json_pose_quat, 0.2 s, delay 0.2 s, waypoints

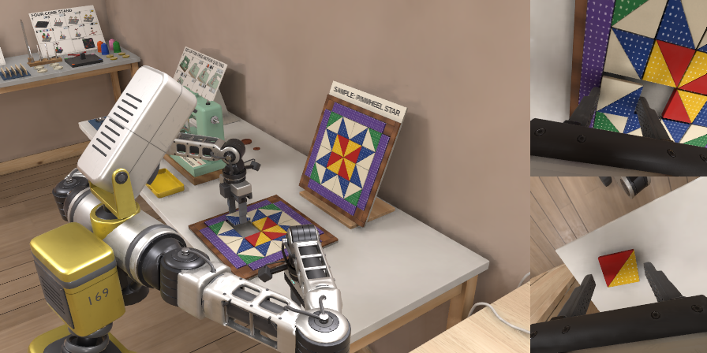R 297 -299 815, 0 0 -100, 39 92 0, 74. L 483 138 820, 0 0 -100, -20 -98 0, 55. Base. Camera -389 -931 1658, 60 65 -46, 72 -70 -4
{"right": {"position": [0.297, -0.299, 0.815], "rotation": [0.000, 0.201, 0.980, -0.001], "gripper": 0.074}, "left": {"position": [0.483, 0.138, 0.820], "rotation": [0.000, -0.995, 0.102, 0.000], "gripper": 0.055}, "base": [0.000, 0.000, 0.000]}

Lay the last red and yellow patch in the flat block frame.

{"right": {"position": [0.299, -0.298, 0.800], "rotation": [-0.001, 0.206, 0.978, 0.000]}, "left": {"position": [0.483, 0.138, 0.812], "rotation": [0.001, -0.994, 0.106, 0.001], "gripper": 0.049}}
